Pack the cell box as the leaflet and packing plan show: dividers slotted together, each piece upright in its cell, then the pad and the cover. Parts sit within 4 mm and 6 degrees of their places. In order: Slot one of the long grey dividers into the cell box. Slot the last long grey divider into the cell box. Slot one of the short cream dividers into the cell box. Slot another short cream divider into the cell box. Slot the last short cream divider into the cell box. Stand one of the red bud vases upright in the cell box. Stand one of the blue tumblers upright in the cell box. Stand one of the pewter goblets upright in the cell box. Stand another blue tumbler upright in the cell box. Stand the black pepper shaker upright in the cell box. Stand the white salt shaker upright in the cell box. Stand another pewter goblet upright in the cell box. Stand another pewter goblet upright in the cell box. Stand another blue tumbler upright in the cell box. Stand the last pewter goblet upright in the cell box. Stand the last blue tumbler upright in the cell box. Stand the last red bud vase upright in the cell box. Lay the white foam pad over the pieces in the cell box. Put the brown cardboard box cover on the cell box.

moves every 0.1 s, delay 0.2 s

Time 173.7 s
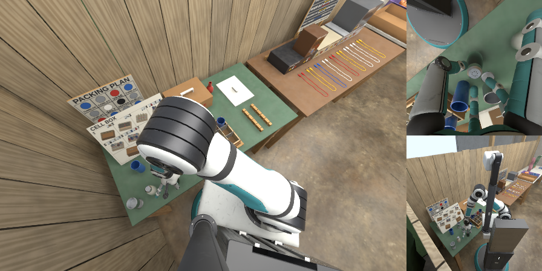C564 R462713288501600500445500584050t500467646i612463629m520526647r481526647l388464630e493554276

hold
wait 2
R501499501
hold
hold
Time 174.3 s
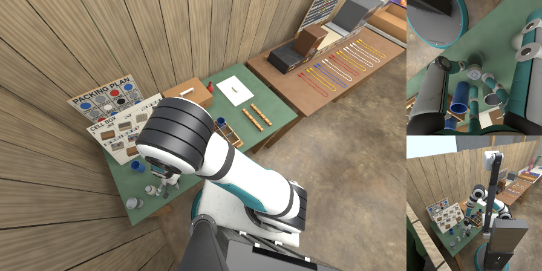C564 R462714289501600500446500584050t500467646i612463629m520526647r481526647l388464630e492555277

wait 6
R501505500
R501511501
R500512501
R500510502
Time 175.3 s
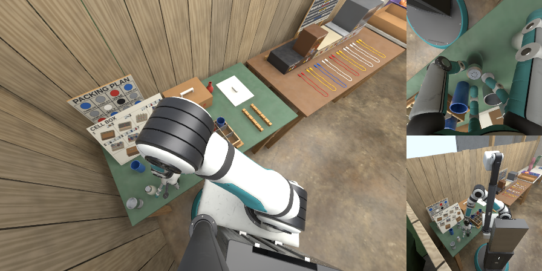C564 R461715289501600500446500584050t500467646i612463629m520526647r481526647l388464630e492555277

R501505501
hold
hold
Rt500501500m498498500r501498500
